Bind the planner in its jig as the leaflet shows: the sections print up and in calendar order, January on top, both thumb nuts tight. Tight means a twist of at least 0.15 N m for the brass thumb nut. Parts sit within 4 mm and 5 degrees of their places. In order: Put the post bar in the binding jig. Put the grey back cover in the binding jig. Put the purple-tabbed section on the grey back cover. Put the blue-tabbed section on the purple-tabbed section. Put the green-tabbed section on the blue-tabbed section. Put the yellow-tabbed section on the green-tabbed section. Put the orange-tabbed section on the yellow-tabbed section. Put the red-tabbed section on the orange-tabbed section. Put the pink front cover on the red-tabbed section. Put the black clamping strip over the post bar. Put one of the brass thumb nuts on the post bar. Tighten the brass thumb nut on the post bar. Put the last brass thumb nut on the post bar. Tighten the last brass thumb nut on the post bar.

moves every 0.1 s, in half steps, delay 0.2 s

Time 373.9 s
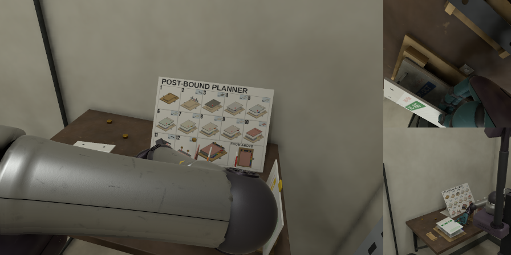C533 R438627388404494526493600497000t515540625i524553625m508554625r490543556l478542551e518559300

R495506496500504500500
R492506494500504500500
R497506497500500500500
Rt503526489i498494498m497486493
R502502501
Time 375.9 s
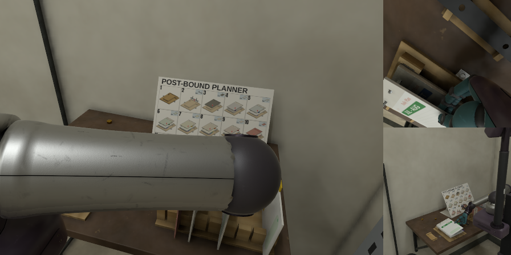C533 R438630388404516524514599492000t515540625i524553625m509553625r490543556l478542551e519542312

R493500501487500450500
R491500500488500449500
R492500499489500451500t505524489m500487493
R494498499492500464500m501489494
Rt504518493i498494498m501491496
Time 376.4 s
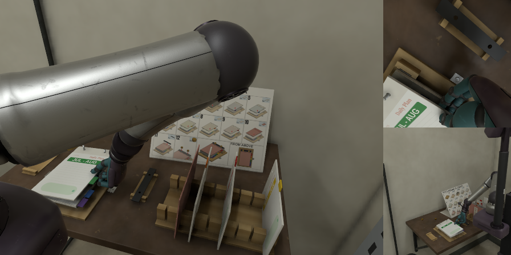C533 R438631388415548522545588484000t513541624i525554625m504555626r490543556l478542551e505514336

R503498497t500506498i499497499m499496498
R510496493500500496500t499498500i500500499m499500499
R521496483t499495500i500502499m499502499
R530494472t500494500i500504499m499504499
R541494464t501493500i500505500m499505499r500499502l500499504
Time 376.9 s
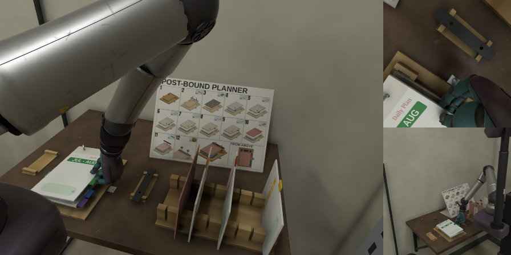C533 R438631388421558520556581482002t513540624i526557626m505557627r490543556l478542551e498507341

R548486462501500498500i499503500m500504498r500498506l500499503
R556456464497500492500t501498500i499500500r500499504l501498506
R562422471497498483500t501500500m502500499l500499503e492416439
R565392479494498475500i499499500m502498500r500498503e469388438
R565376488493498473500m501498501r500498504l500500502e455380435
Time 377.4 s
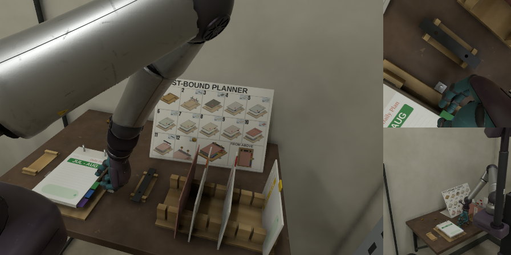C533 R447628382423560520558580481014t514533624i525561625m505562624r490541561l478540555e502501331

R566372495493498473500
R571372499495498473500
R581382500495498473500r500501501l501500502
R591392498494498471500r500501501
R607414492494498471500
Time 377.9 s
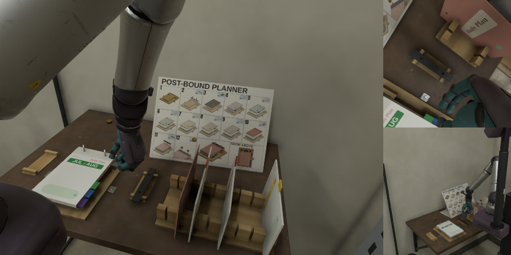C533 R461605380435574517571567479012t515533624i524560625m506561625r490539565l478539558e493480318

R619434484494498471500
R629460477494498471500
R636478472494498471500
R638490468493498473500
R638494466493498473500
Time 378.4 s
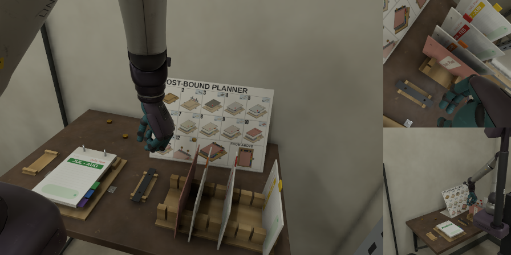C533 R486591377452587512584549477012t515533624i524560625m506561625r490540566l479539559e488472309

R637496465493498473500
R637498465495498472500
R636498467495500472500
R637500465495500472500
R636498467494498471500
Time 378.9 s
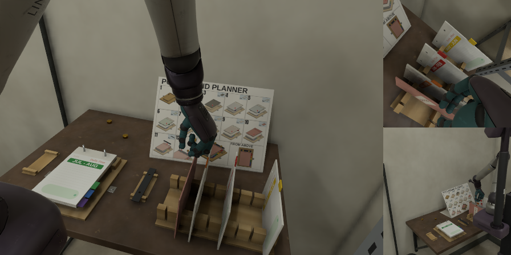C533 R511591371467594508591534477012t515533624i524560625m506561625r490540566l479539559e489472307

R637498465494498471500
R637500465494498471500
R637500465494498471500
R636500467494498471500
R631504467495500472500
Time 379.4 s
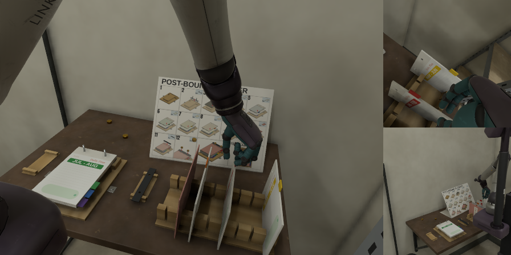C533 R541591364486599503596514477012t515533624i524560625m506561625r490540566l479539559e493476307

R612524472496500476500
R587542478496500480500
R553542485
hold
hold
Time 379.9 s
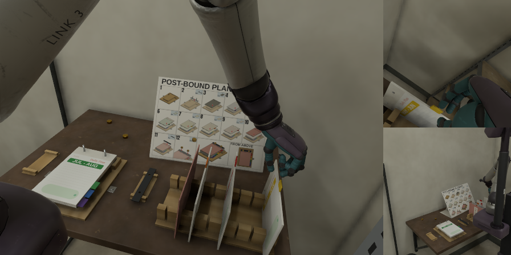C533 R562595359500600499597500477012t515533624i524560625m506561625r490540566l479539559e499483310

R499502497502500496500
hold
hold
hold
R496528498500500500500
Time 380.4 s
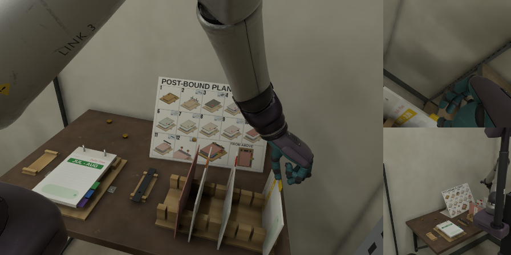C533 R564598358503600499597497477012t515533624i524560625m506561625r490540566l479539559e499484311

R495554498
R495564498
R496552498
R496532498
R497518497
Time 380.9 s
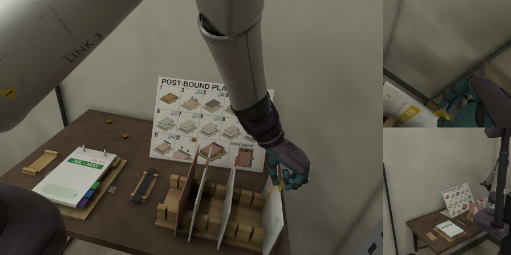C533 R564606358502600499597497477012t515533624i524560625m506561625r490540566l479539559e502488314

R497508497
hold
hold
Rt500504500i500496500m500495500
hold
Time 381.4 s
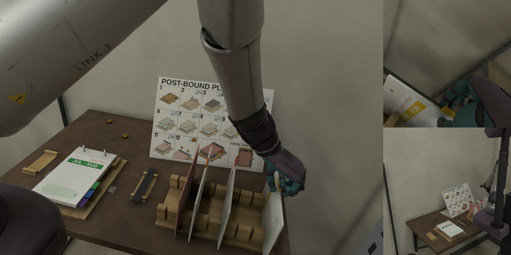C533 R564608358503600499597497477012t515533624i524560625m506561625r490540566l479539559e503490315

Rt500504500i500496500m500495500
Rt500504500i500495500m500494500
Rt500504500m500495500
Rt500499500i500495500
Rt501505498i499498499m500497498
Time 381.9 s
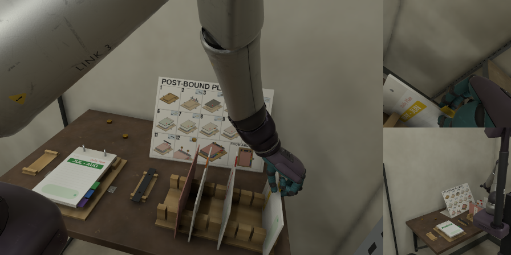C533 R564608358503600499597497477002t515537625i524555625m506554626r490540566l479539559e503490315

Rt502515495i498495498m499494496r500500498l500500498
Rt503525490i498492496m499491494r500500497
Rt503525490i498491496m499489494l501500497
Ri498490496m499488494r500500497
Rr500500497l501501498
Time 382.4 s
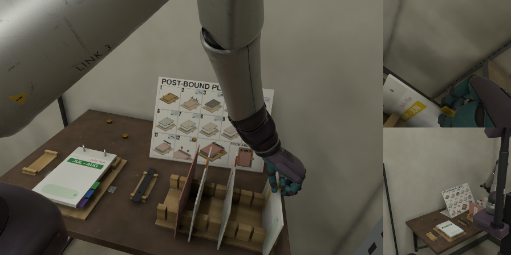C533 R564608358503600499597497477000t515539624i524553625m506553625r490540564l478540558e503490315

Rl500500498
Ri497490495r500500497l500500498
Rt503523490m501488493l500500498
hold
Rr500501497l500501498
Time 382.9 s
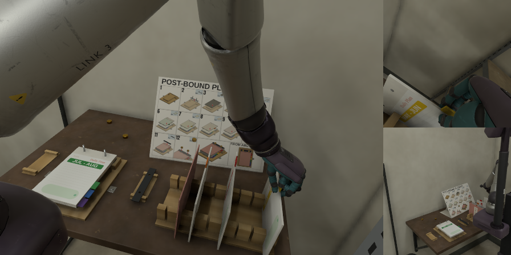C533 R564608358503600499597497477000t514539624i523553625m505553626r490540560l479540554e503490315

hold
hold
R498496499t502523490i499490496r500501499l500501499
hold
hold
R499466497r500501499
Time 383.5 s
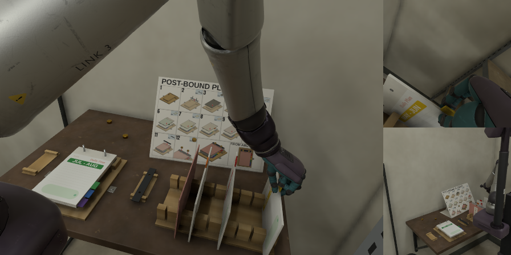C533 R564608358503600499597497477000t515539624i523553625m508553625r490541557l478541552e503490315

R499432497
R502392496
R502368495
R503356497
R503350497
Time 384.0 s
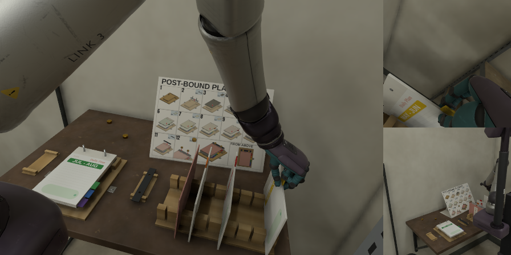C533 R564598358503600499597497477000t515539624i524553625m508553625r490542556l478542551e498482311

R503348497
R498350499501500503500
R479368502502500510500
R455394508502500519500
R420436516505500528500
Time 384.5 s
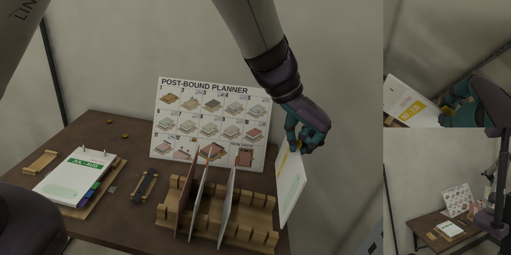C533 R565570358502600500597497477000t515539624i524553625m508553625r490542556l478542551e488471302

R392474526505502537500
R372502530506502545500i498491497r499501500
R363514530507502547500
R361520531508502550500
R361522531508504550500
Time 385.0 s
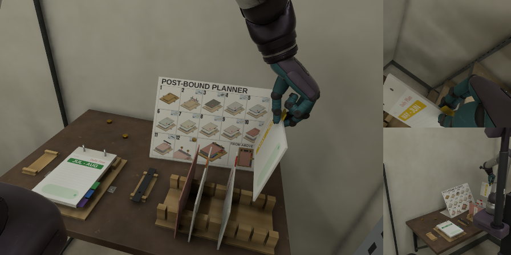C533 R547560362482598503595518476000t515539624i524553625m508553625r490543556l478542551e483466298

R361524531508504550500
R361528529508504550500
R361532529508502550500
R361538529508502550500e539528491
R363546530508504550500e565550483
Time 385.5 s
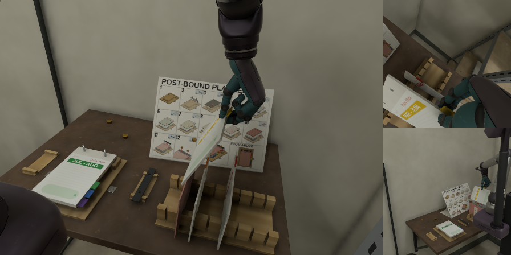C533 R520565369452587509584549476000t515539624i524553625m508553625r490543556l478542551e485467297

R366554529508504550500e582570478
R371560527508504550500e595590479
R372566525508504550500e598606483
R374570526508504550500e596616493
R374574526508504550500e591630498
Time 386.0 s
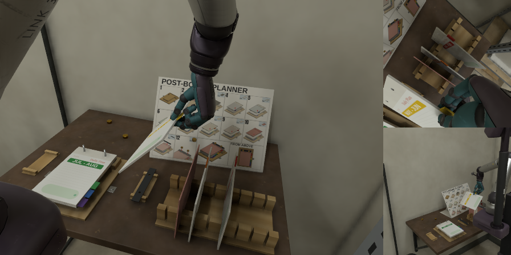C533 R490575376425564515561577478000t515539624i524553625m508553625r490543556l478542551e499480294

R374574526509502548500e583636507
R371576527511504549500
R372576525509504548500
R372576525509504548500e553658524
R372578525509502548500
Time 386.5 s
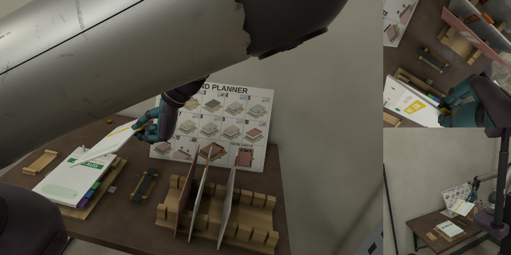C533 R468588382410538519535592482000t515539624i524553625m508552625r490543556l478542551e515505295

R374580526509502548500
R389584522507504543500
R410590519506504536500
R439592509
R463588505t502524489i497492496m497488494
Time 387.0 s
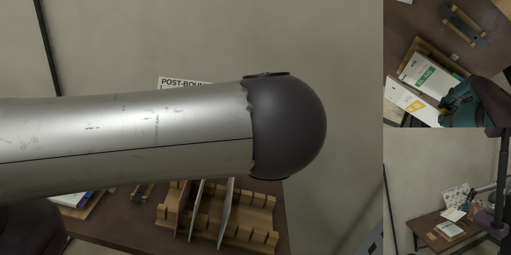C533 R444602387403507522505599487000t515539624i524553625m508552625r490543556l478542551e521536301

R480562500
R492536499
R496514498500500500500i498491496m500490495
hold
hold
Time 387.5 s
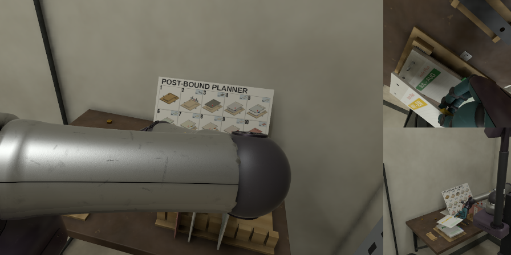C533 R438615388403500523497599488000t515539624i523554625m505552625r490543556l478542551e520548304

hold
R499514497507498499500
R501530498513498500500
R501534498
R501526498
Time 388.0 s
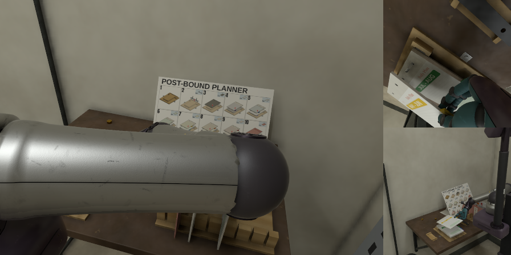C533 R438616389403500523498599490000t515539624i524553625m507552625r490543556l478542551e520550304

R501514498504500500500
R501510498
R501506498
R501506498e499498506
R499506497e500496504
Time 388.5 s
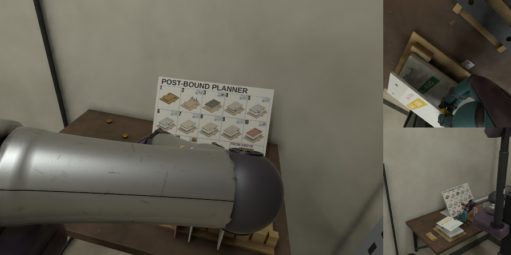C533 R439621389403499522498600494000t515539624i524553625m507552625r490543556l478542551e519553303

R497506497e500496504
R497506497e499502502
R496506498e499504502
R498506499e499504502
R496506498e499504502
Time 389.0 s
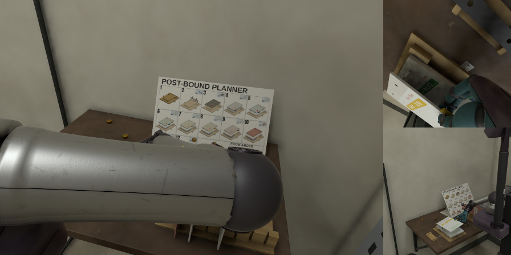C533 R439622388403499522498600494000t515539624i524553625m507552625r490543556l478542551e519553304

R495506496500502500500e499506497
R494506495500504500500e500504496
R499506497500500500500e497510501
R505506502500494500500
R502508501500498500500
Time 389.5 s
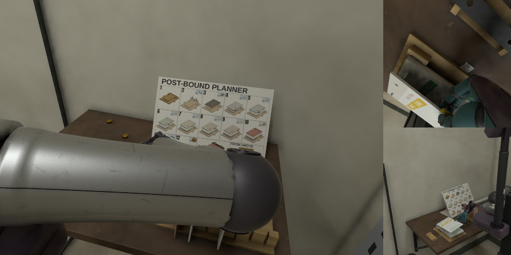C533 R438624388403499523498600494000t515539624i524553625m507552625r490543556l478542551e519554304

R495506496500504500500
R494506495500504500500
R497506497500500500500
hold
hold
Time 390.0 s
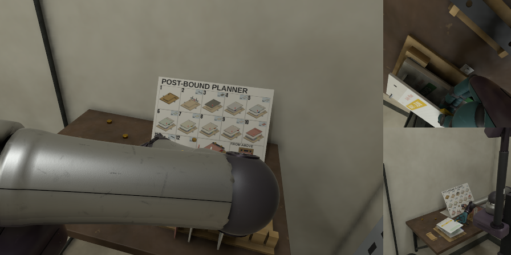C533 R438625388403500523498600494000t515539624i524553625m507553625r490543556l478542551e519555304

R500500500
hold
Rt501524489i498492497m498489494
hold
hold
Rm500490495
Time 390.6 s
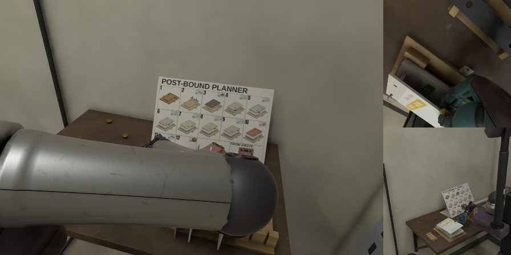C533 R438626389403500522498600494000t515539624i523553625m505553625r490543556l478542551e519556304

hold
R499500497
hold
hold
R499500497497500488500
R498500499494500475500
